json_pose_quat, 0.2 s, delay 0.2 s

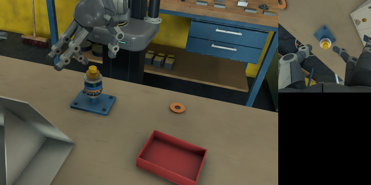R 534 157 192, 0 0 -100, 82 -58 0, 68, tips 0 -54 176, 30 125 157, 0 37 178, -30 125 157. Camera 1144 482 565, -77 -23 -59, -34 94 8
{"arm": {"position": [0.534, 0.157, 0.192], "rotation": [0.001, 0.888, 0.461, -0.001], "gripper": 0.068, "thumb": [0.000, -0.054, 0.176], "index": [0.030, 0.125, 0.157], "middle": [0.000, 0.037, 0.178], "ring": [-0.030, 0.125, 0.157]}}

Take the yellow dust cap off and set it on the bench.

{"arm": {"position": [0.528, 0.140, 0.158], "rotation": [0.001, 0.971, 0.241, -0.002], "gripper": 0.055, "thumb": [0.000, -0.047, 0.176], "middle": [0.000, 0.034, 0.178]}}
